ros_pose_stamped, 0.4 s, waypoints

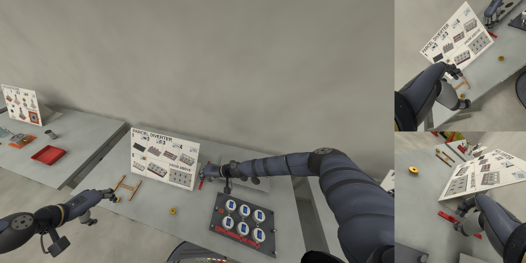R 462 -68 65, 7 17 -98, 38 91 18, 19, tips 15 30 125, 24 64 125, 6 64 125, -10 40 66, -21 39 60. L 279 339 245, 0 0 -100, -90 44 0, 63, tips 15 -8 124, 24 -86 125, 6 -85 125, -10 -40 66, -22 -39 59. Base. Camera 131 -3 798, 70 -3 -71, -4 -100 0
right_pose: {position: {x: 0.4622, y: -0.0676, z: 0.0652}, orientation: {x: 0.197, y: 0.976, z: 0.089, w: 0.016}}
right_gripper: {position: 0.0194}
right_thumb: {thumb_x: 0.0148, thumb_y: 0.0295, thumb_z: 0.1248}
right_index: {index_x: 0.0242, index_y: 0.0640, index_z: 0.1255}
right_middle: {middle_x: 0.0065, middle_y: 0.0638, middle_z: 0.1254}
right_ring: {ring_x: -0.0100, ring_y: 0.0401, ring_z: 0.0659}
right_little: {little_x: -0.0214, little_y: 0.0389, little_z: 0.0595}
left_pose: {position: {x: 0.2787, y: 0.3394, z: 0.2448}, orientation: {x: -0.531, y: 0.847, z: 0.000, w: 0.000}}
left_gripper: {position: 0.0626}
left_thumb: {thumb_x: 0.0147, thumb_y: -0.0079, thumb_z: 0.1243}
left_index: {index_x: 0.0243, index_y: -0.0856, index_z: 0.1251}
left_middle: {middle_x: 0.0063, middle_y: -0.0854, middle_z: 0.1253}
left_ring: {ring_x: -0.0098, ring_y: -0.0405, ring_z: 0.0656}
left_little: {little_x: -0.0217, little_y: -0.0391, little_z: 0.0590}
base: {forward: 0.0000, left: 0.0000, turn_left: 0.000}

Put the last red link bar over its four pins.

right_pose: {position: {x: 0.4714, y: -0.0481, z: 0.0335}, orientation: {x: 0.198, y: 0.976, z: 0.090, w: 0.016}}
right_gripper: {position: 0.0190}
right_thumb: {thumb_x: 0.0150, thumb_y: 0.0294, thumb_z: 0.1248}
right_index: {index_x: 0.0241, index_y: 0.0632, index_z: 0.1255}
right_middle: {middle_x: 0.0065, middle_y: 0.0639, middle_z: 0.1254}
right_ring: {ring_x: -0.0100, ring_y: 0.0399, ring_z: 0.0662}
right_little: {little_x: -0.0209, little_y: 0.0394, little_z: 0.0597}
left_pose: {position: {x: 0.2786, y: 0.3395, z: 0.2446}, orientation: {x: -0.531, y: 0.847, z: 0.000, w: 0.000}}
left_gripper: {position: 0.0632}
left_thumb: {thumb_x: 0.0147, thumb_y: -0.0080, thumb_z: 0.1243}
left_index: {index_x: 0.0243, index_y: -0.0857, index_z: 0.1251}
left_middle: {middle_x: 0.0063, middle_y: -0.0856, middle_z: 0.1254}
left_little: {little_x: -0.0215, little_y: -0.0391, little_z: 0.0591}
